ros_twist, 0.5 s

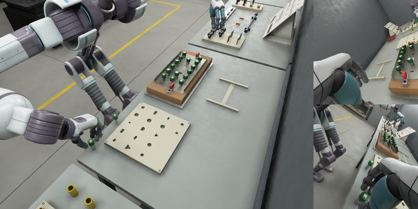R 447 -479 908, 0 0 -100, -3 100 0, 27, tips 22 33 153, 34 81 154, 9 80 155. L 523 484 1029, 29 -29 -91, -64 65 -41, 50, tips 21 -23 154, 30 -93 154, 6 -93 154. Base. Camera 925 -699 1567, -41 57 -71, 82 58 0

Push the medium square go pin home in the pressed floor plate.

right_twist: {linear: {x: 0.000, y: 0.000, z: -0.018}, angular: {x: 0.00, y: 0.00, z: 0.00}}
right_gripper: {position: 0.013}
right_thumb: {thumb_x: 0.000, thumb_y: 0.007, thumb_z: 0.000}
right_index: {index_x: 0.000, index_y: -0.014, index_z: 0.000}
right_middle: {middle_x: 0.000, middle_y: -0.015, middle_z: 0.000}
left_twist: {linear: {x: 0.000, y: 0.000, z: 0.000}, angular: {x: 0.00, y: 0.00, z: 0.00}}
left_gripper: {position: 0.049}
left_thumb: {thumb_x: 0.000, thumb_y: 0.000, thumb_z: 0.000}
left_index: {index_x: 0.000, index_y: 0.000, index_z: 0.000}
left_middle: {middle_x: 0.000, middle_y: 0.000, middle_z: 0.000}
cmd_vel: {linear: {x: 0.000, y: 0.000}, angular: {z: 0.000}}
